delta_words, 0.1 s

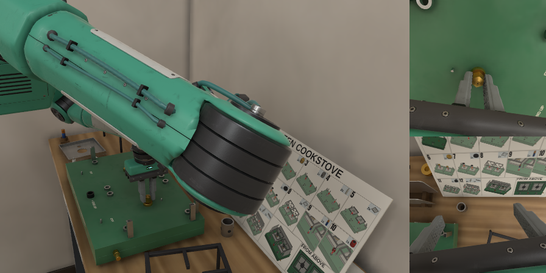R 79 441 783, 44 84 33, 59 0 -80, 110. L -147 630 933, 0 100 0, -88 0 -48, 18. Base. Camera 717, 1 42 91, 100 -3 0

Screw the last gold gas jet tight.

R right 0 L right 0 cw 2 close 7 B500500500
